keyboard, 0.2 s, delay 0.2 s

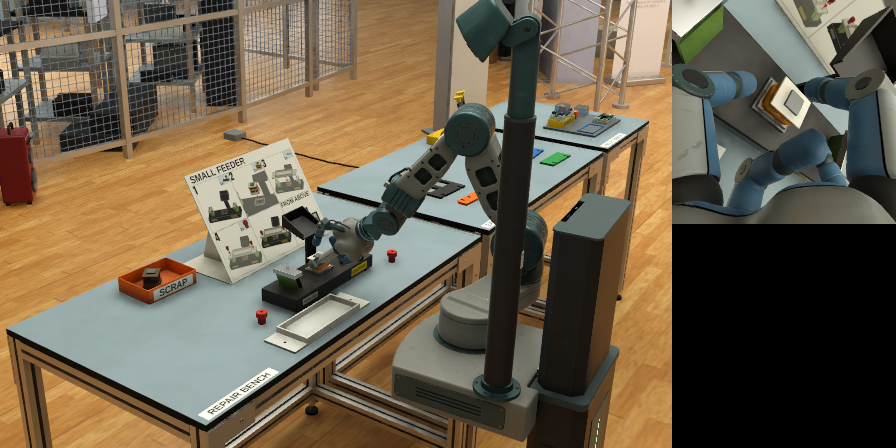R -20 897 1969, -57 62 54, 61 -12 78, 76, tips 0 -47 157, 39 0 157, 0 47 158, 23 0 98. Base. Camera 995, 0 38 92, 100 0 0

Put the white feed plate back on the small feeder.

> a4 r2 s32 i2 q14 l14
